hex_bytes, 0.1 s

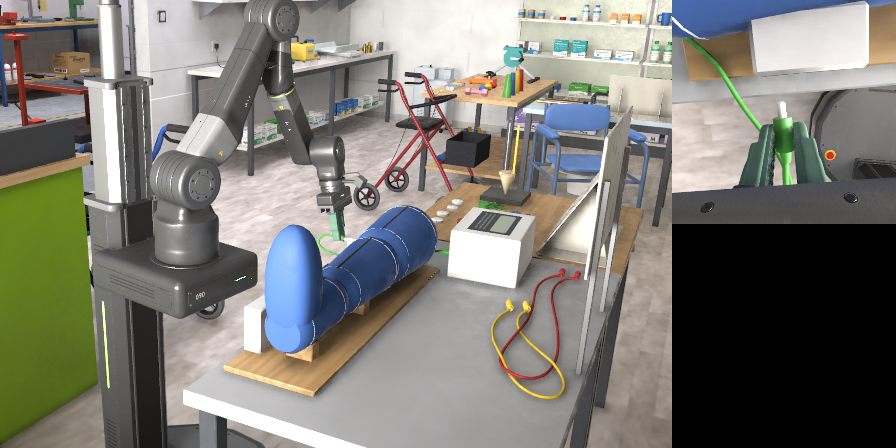R 29 646 1865, 15 99 -8, -44 0 -90, 15. Base. Camera 737, 1 31 95, 100 -3 0

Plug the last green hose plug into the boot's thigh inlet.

7FD81081E800800800FFF800800800
